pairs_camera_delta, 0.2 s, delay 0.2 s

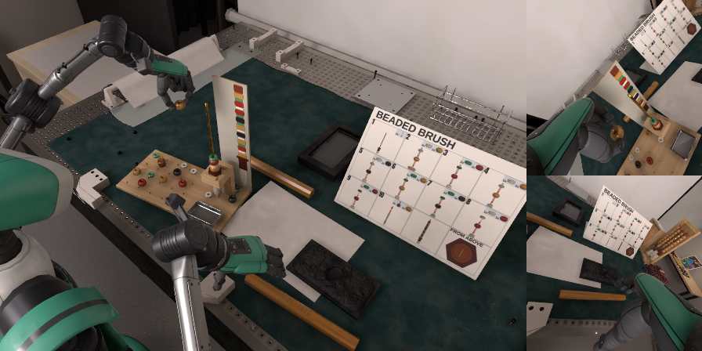R -33 189 754, 1 70 72, 90 -32 30, 96, tips 15 -12 123, 21 106 124, 4 106 125, -13 107 122, -28 104 102. L -205 -176 950, 1 70 72, -82 42 -39, 11, tips 15 -30 124, 15 -66 125, 6 -45 63, -10 -43 56, -22 -41 51. Base. Camera 1706, -1 -70 -72

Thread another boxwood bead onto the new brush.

R: position x=+0 y=+0 z=+0 | L: position x=+39 y=-17 z=-50 rotation rx=+0.3 ry=-4.3 rz=-4.1 grip=-11 thumb thumb_x=+0 thumb_y=-10 thumb_z=-3 index index_x=+1 index_y=+11 index_z=-3 middle middle_x=+0 middle_y=+0 middle_z=+0 ring ring_x=+0 ring_y=+0 ring_z=+0 little little_x=+1 little_y=+1 little_z=+0 | base forward=+0 left=+0 turn_left=+0.0
